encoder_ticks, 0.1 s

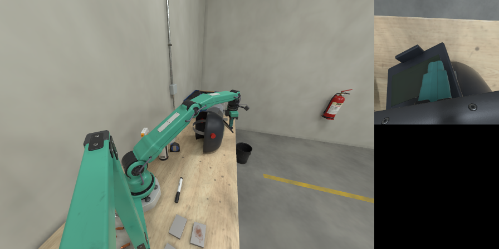R joints -9 54 39 81 -141, 649 107 192, 11 2 -99, -49 -87 -7, 0. Camera 22 -439 614, 40 78 -48, 89 -46 0
1942,2660,2490,2968,445,0

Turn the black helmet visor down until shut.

1940,2659,2495,2977,452,0
